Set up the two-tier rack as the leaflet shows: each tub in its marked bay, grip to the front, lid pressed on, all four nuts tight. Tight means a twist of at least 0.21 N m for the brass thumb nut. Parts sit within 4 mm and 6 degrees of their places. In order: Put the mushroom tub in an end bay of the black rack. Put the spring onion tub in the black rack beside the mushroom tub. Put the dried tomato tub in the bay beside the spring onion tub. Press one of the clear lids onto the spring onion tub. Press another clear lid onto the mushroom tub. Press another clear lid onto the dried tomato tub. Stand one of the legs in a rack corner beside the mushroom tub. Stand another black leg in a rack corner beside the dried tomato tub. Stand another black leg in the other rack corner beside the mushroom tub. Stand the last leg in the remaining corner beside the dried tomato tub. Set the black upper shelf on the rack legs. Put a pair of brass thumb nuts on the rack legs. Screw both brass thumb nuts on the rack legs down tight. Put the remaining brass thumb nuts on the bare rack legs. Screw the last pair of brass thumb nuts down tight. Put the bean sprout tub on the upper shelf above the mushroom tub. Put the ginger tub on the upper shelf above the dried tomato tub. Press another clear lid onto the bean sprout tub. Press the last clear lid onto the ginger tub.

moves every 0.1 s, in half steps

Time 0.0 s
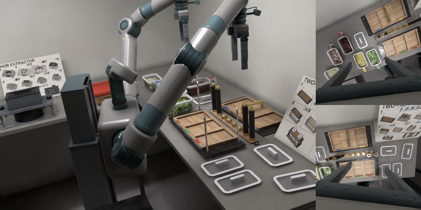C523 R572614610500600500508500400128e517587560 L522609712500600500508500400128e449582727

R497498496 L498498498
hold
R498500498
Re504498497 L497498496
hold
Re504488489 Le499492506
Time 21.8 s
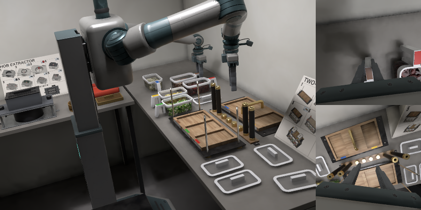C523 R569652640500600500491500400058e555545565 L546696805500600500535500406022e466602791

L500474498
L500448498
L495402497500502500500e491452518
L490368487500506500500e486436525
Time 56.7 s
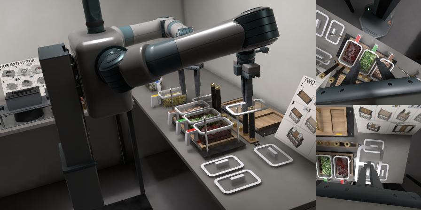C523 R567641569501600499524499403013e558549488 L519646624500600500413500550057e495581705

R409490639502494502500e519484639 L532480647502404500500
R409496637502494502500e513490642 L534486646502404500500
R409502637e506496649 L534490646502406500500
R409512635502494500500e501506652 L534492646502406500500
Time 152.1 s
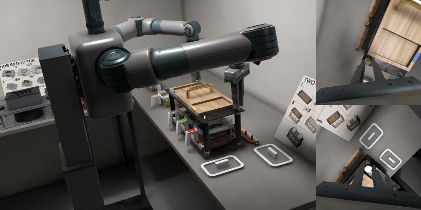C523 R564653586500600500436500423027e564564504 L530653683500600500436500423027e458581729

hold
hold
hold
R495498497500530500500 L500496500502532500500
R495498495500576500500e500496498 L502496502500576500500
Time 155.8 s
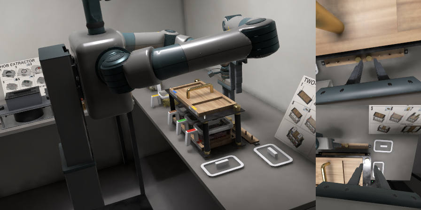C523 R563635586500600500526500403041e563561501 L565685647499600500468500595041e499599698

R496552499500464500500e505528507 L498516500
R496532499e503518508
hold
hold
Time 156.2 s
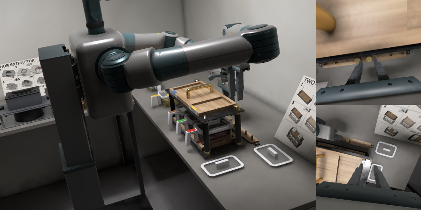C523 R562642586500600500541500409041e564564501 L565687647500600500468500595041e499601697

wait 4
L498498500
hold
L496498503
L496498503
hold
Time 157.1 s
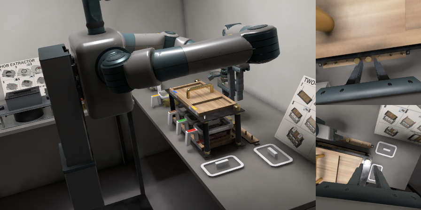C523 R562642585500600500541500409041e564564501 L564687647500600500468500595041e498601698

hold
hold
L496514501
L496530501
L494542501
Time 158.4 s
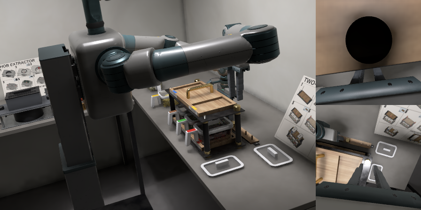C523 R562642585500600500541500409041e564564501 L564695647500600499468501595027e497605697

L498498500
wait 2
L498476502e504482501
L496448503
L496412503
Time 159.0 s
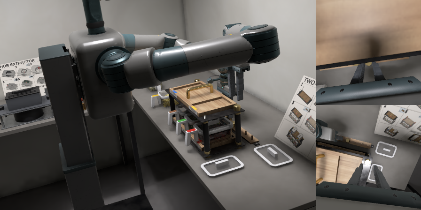C523 R562642586500600500541500409041e564564501 L564692648500600499468501595027e497603698

L494388499
L496364499500498500500
L494350501500494502500
L487340506500480502500e497414517
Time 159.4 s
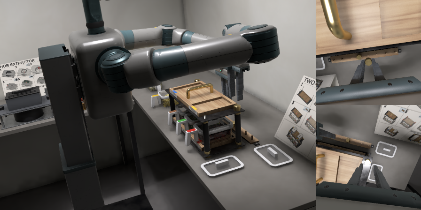C523 R562642586500600500541500409041e564564501 L563668648501600499466501594027e497592701

R498496500 L473338508500460502500e491408520
R500480510 L458342513500430500500
R500464524500498500500 L442356518500400502500
R503462558500496498500 L433382523500380502500
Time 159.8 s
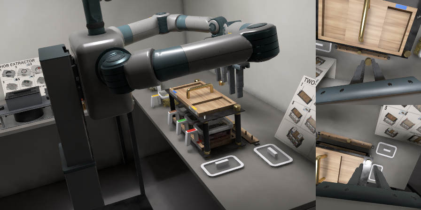C523 R563638588500600500541500409041e564563503 L557642651501600500430501572027e493577707

R507478592500494498500 L429412524500370502500
R512502620500492498500 L429440524500368502500e457464533
R516522633500492500500 L431456523500368502500e455470534
R516542637502490500500 L429468524498366502500e451474534
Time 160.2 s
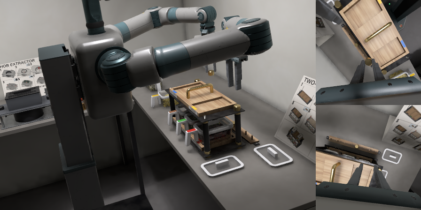C523 R565638605500600499545499411041e564563520 L547633654501600500401501512027e485570713

R514560637502490498500 L427474524500364500500e447478535
R510582626502492498500 L425482524500362500500
R508600608502494498500 L425486524500362500500
R507620582502494498500 L425492524498360502500
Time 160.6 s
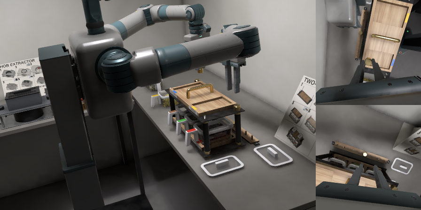C523 R567653629499600499549499413041e562572543 L533629660501600501429501429027e475567720

R507632558 L427496524498360502500e444492529
R507642533 L429496524498360502500e442488528
R505644515 L429496524500362502500
R501626504 L427496524500362500500
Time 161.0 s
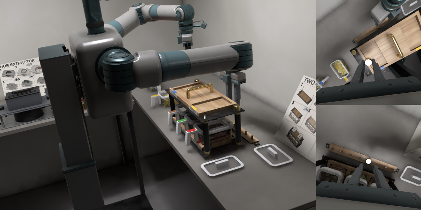C523 R568677635500600499551499414041e558587553 L521629665500600501504501400027e464565725

R500598498 L427496522500362500500
R500558498 L427498522500360500500
R498528498 L427500522500360502500e433498523
L425502522500362502500e429496522
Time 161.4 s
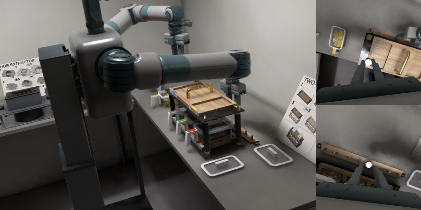C523 R568687636500600499551499414041e556595555 L508629669500600501576501435027e452565730

R499500496 L425508524500362500500
L429526524500370500500
L437548523500382500500
L454566514498414500500
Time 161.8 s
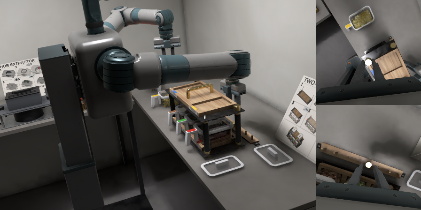C523 R568687635500600500551499414041e557595554 L497635673500600500600500504027e439567733

L473572506500450500500
L488554500500478500500
hold
hold
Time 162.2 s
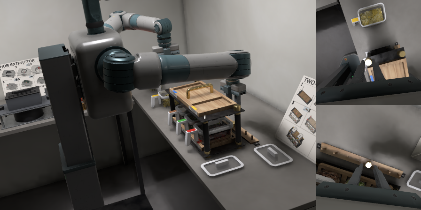C523 R569687635500600500551500414041e557595554 L495644674499600500598501519027e436572734

hold
hold
hold
hold
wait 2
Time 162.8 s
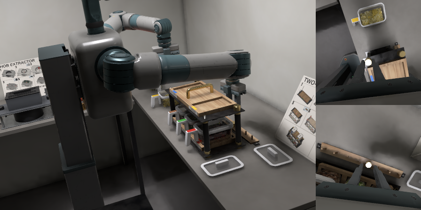C523 R568687636500600500551499414041e557595554 L494644674499600500598501519027e435572734

L499496494
R499498496
hold
L499498496
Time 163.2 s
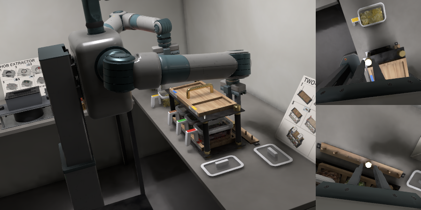C523 R569687635500600500551500414041e557595554 L495643674500600500598501519027e436572734

hold
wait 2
R497514496
R497530496502498500500
R497544496
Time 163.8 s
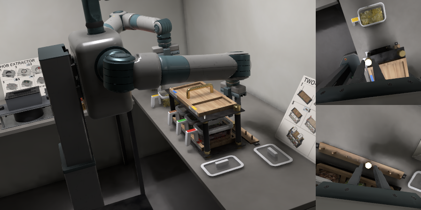C523 R569690635500600500551500414041e556597554 L495644674500600500598501519027e436572734

R497544496
R497530496
R497514496500500500500
hold
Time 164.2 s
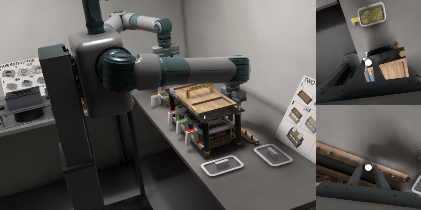C523 R568695635500600500551500414041e555600555 L495644674499600500598501519027e436572734

hold
hold
R499498496500500500460
hold
hold
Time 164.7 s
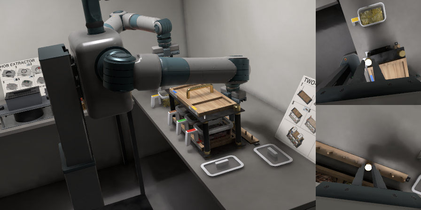C523 R568695635500600500552500414027e555600555 L495644674499600500598501519027e436572734

hold
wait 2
R497478496
R497454496
R498422498
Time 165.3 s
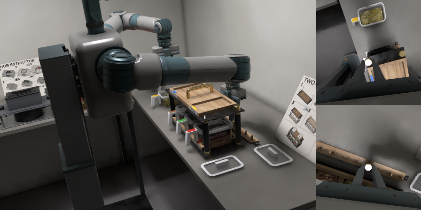C523 R568691635500600500552500414027e556599554 L495644674499600500598501519027e436572734

R498396498
R498372498
R500354498
R499344492e511406490
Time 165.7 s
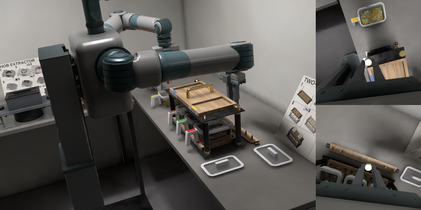C523 R568674635501600500552500414027e559587552 L495644674499600500598501519027e436572734

R494342487500496500500e508402487
R481350471500486500500
R466364453500472500500
R447390426498458502500
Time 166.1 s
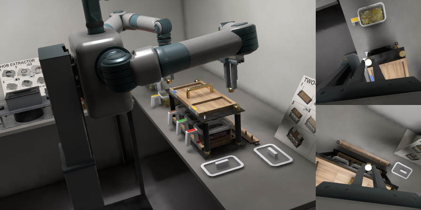C523 R565646630501600501560500420027e561570546 L495644674499600500598501519027e436572734

R430416404498444502500
R416446386498434502500
R411468375498430502500
R408480371498428502500
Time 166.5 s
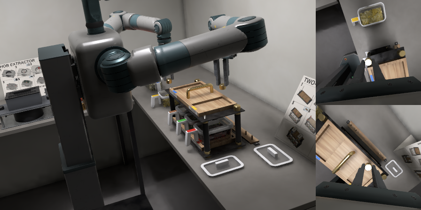C523 R552636612501600501585500447027e563563529 L495643674500600500598501519027e436572734

R406484373498426502500e506488402
R409486375498426502500
R411494377498426502500
R416512382498430502500
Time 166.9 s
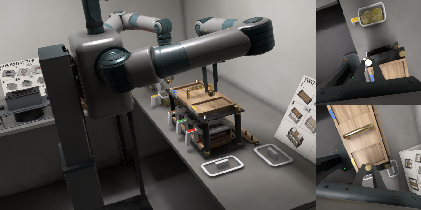C523 R538634594501600501598499482027e564561512 L495644674499600500598501519027e436572734

R426534393498438502500
R447552424498456502500
R468558455
R487542482498490500500
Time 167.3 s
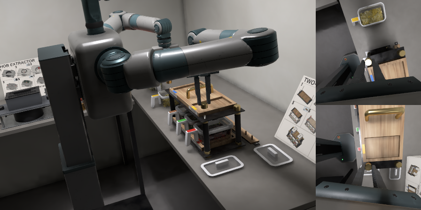C523 R528642579500600501599500512027e564567503 L495643674500600500598501519027e436572734

R495522493
hold
hold
hold
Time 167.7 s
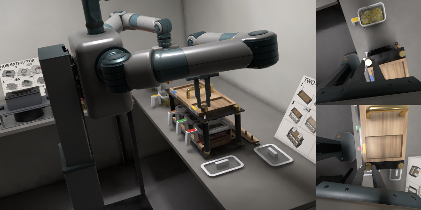C523 R528644579500600500599500513027e564569503 L495644674499600500598501519027e436572734

hold
hold
R498502486502476500500e497500484 L503502483500472500500e520494497
R496506474502458500500e498502474 L505508471502448498500e531496493
R496510474502458500500 L505512471502450498500e532496495
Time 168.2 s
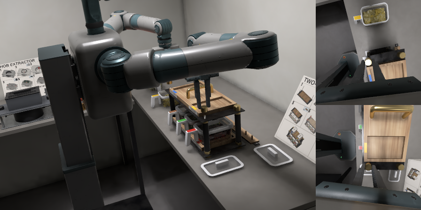C523 R528645578500600501597500523027e564569501 L495644672500600500595500531027e438571734

R497510480 L503514481e520504497
R496512490 L501512494500490500500
R495512497 L498512500
R496510499 L498510500
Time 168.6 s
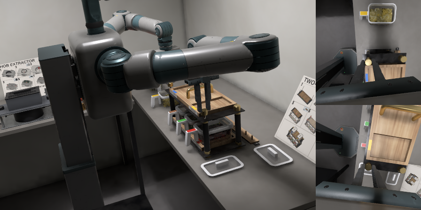C523 R527647575500600501594500533027e564571499 L496647670500600500590500543027e440572734

R496510499 L498510498
R498512498 L497512496
R498514498500500500500 L497516496
R496516499 L497516496
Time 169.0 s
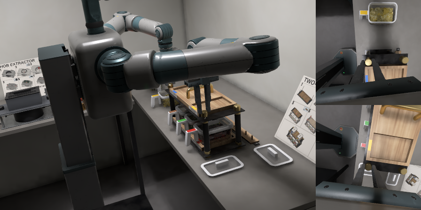C523 R527649575501600501594499533027e564572499 L496649670500600500590500543027e440573734

R496516499 L498514498
R496510499
hold
hold
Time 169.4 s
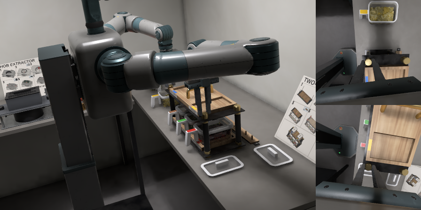C523 R528651576501600501594499533027e564573500 L496651670500600500590500543027e440574734

hold
hold
R494504499500548502500 L500504498500548500500
R494504499500596502500 L500504498500594500500
R494504499500632502500e500508500 L500504498500632500500e506498499
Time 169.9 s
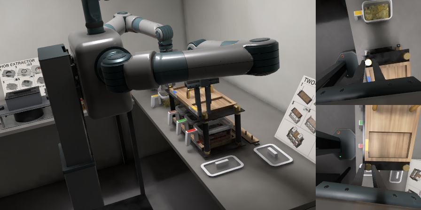C523 R528651576501600500599499511027e564574500 L496651670500600500597500522027e440574734

R494504499500642502500 L500504498500642500500
R494504499502644502500 L500502498500646500500
R494504499502646502500e500510498 L500502498500646500500
R494502499502646502500 L500502498500646500500
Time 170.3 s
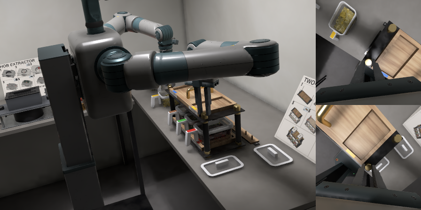C523 R528651575502600500575499434027e564575500 L495651670500600500582500443027e440574734

R494502499502646502500 L500502498500646500500
R494502499503646504500e500512500 L500502498500646500500e504496497
R494500499503646504500 L500500498500646500500
R494500499503646504500 L500500498500646500500
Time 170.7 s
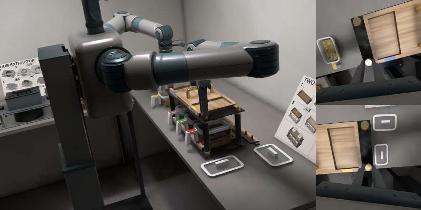C523 R528651575502600499500499400027e564576500 L496651670500600500511500401027e440573734

R494500499502646502500e500508498 L500500498500646500500
R494500499502646502500 L500500498500646500500
R494500499502646502500 L500500498500646500500
R494500499502646500500e502512498 L500500498500646500500e508498497
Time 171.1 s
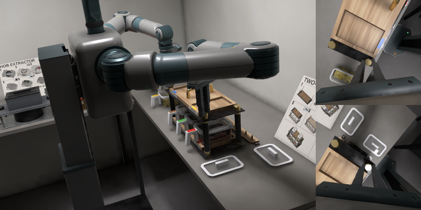C523 R528651575501600499424500435027e564577500 L496651670500600500432500427027e440573734

R494498499502646500500 L500500498500646500500
R494498499502646500500e499504496 L500500498500646500500
R494498499502646500500 L500500498500646500500
R494498499502646500500 L500498498498646500500e502498500
